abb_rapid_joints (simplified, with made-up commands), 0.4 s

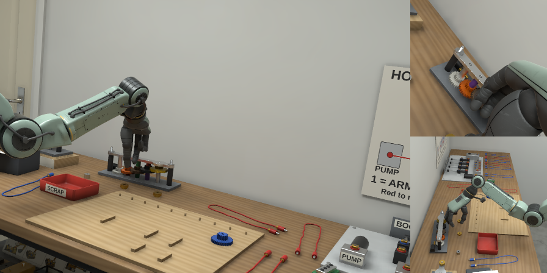R joints 18 38 79 25 -89 -38, 754 -117 91, 0 0 -100, 90 44 0, 36, tips 19 29 149, 31 84 150, 8 84 150, -13 48 80. Torso joints 641. Base. Camera -389 -1023 439, 86 48 -17, 50 -86 12
MoveAbsJ [18.2,38.1,78.8,25.0,-88.7,-38.5], v10, fine, tool0;
g_MoveTo 36.1;
Set_thumb [18.9,28.6,148.7];
Set_index [30.9,83.7,150.2];
Set_middle [8.1,83.9,149.6];
Set_ring [-13.5,48.3,79.6];
Set_torso [641.5];
Set_base [0.0,0.0,0.0];

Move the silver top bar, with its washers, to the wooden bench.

MoveAbsJ [13.4,45.9,69.8,14.9,-81.9,-22.9], v200, fine, tool0;
g_MoveTo 35.8;
Set_thumb [19.0,28.6,148.8];
Set_index [30.9,83.9,150.2];
Set_middle [8.1,84.0,149.6];
Set_ring [-13.5,48.3,79.9];
